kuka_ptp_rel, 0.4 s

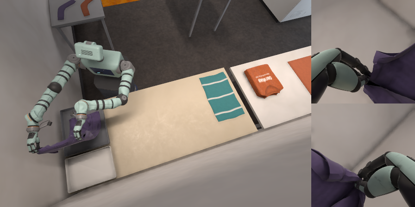R joints 106 31 -29 29 64 -40 8, 828 -155 468, 71 19 -68, 66 18 73, 0, tips 14 37 102, 19 48 105, 4 45 104. L joints 101 29 -39 72 34 -95 83, 722 75 467, 72 14 -68, -67 -13 -73, 0, tips 12 -43 101, 19 -48 105, 2 -46 105. Torso joints 200. Base. Camera 776 536 1430, -34 -2 -94, -13 99 3

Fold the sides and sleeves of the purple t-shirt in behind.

R: PTP_REL {A1 -0.87, A2 0.94, A3 -0.14, A4 3.00, A5 -2.09, A6 1.49, A7 2.48}
L: PTP_REL {A1 0.55, A2 0.22, A3 -0.54, A4 0.16, A5 -2.25, A6 1.45, A7 0.26}
